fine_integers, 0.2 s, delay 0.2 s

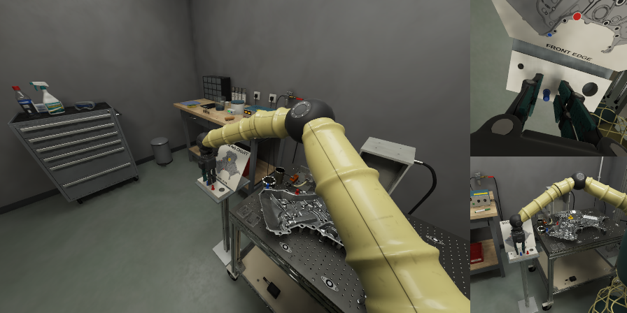R 805 212 55, -1 0 -100, -66 -76 0, 32. Base. Camera 140 8 617, 85 8 -52, 9 -100 0
80494,21161,5473,-29425,10994,101,3157,0,0,0

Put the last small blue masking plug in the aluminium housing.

80533,21146,4585,-29417,10992,69,3157,16,2,-1
